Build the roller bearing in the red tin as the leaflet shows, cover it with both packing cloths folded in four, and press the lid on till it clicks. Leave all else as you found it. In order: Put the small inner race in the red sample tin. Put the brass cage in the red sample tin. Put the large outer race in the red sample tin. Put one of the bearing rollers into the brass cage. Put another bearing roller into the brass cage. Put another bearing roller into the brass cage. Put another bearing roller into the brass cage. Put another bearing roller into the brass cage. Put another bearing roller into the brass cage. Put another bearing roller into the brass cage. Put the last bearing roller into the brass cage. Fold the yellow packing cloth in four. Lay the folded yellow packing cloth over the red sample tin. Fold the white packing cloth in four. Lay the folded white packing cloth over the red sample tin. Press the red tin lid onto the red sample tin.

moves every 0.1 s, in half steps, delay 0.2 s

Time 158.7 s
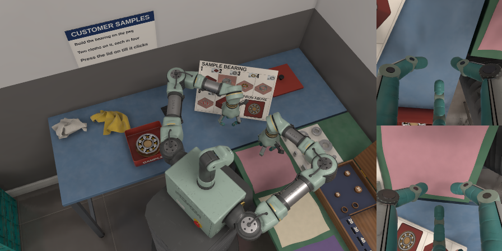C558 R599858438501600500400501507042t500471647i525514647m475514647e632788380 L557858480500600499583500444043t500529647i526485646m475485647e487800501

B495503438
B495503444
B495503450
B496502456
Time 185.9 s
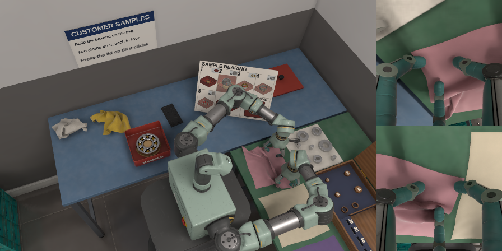C558 R625887411500600500483500401052t500466647i530517647m471517647e624802345 L617887453500600500541500409050t500533647i529484646m472484647e557814487

hold
hold
hold
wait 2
Lm499500500
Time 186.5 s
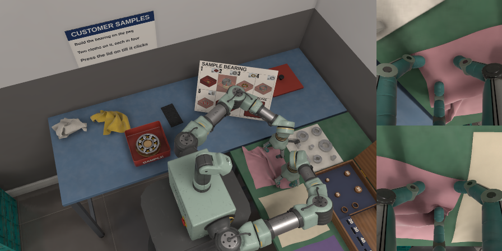C558 R625888411500600500483500401052t500466647i530517647m471516647e624803345 L617888453500600500541500409051t500534647i529483647m471483647e557815487

R498500499
hold
hold
Rm499501500
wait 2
L499500497
R499502497 L499502497
R499504497 L499504497
L498506499
R499504497
R499506497i499499500 Lt500500499
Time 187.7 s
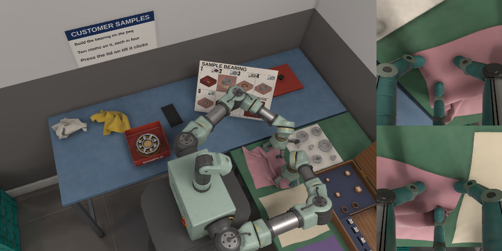C558 R625888411500600500483500401052t500466647i530517647m471517646e624803345 L617888453500600500541500409052t500534647i529483646m471483646e557815487

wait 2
L499506497
Rm499502501
Li499499501
Ri498499500 Lm499499501
hold
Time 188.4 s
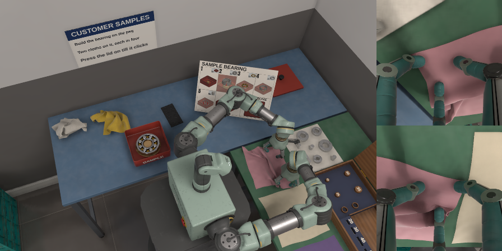C558 R625888411500600500483500401052t500466647i530517647m471517646e624803345 L618888453500600500541500409052t500534646i529483646m471483646e557815487

Rm499502502
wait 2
Rt500502499i497498499m501500500 Li498501500m502501500
R499508497t500506498i493496498m506497498 Lt500496499i493504498m506504498
R499506497t500509498i490494497m510494497 L497508497t500500501i498501500m501501500
L497506497t500497500i494504499m506503499
Rt500505499i493496498m509495498 Lt500500501i501500501m501500501
R503504499t500502500i497499500m506496499 Lt500498499i496502499m503502499
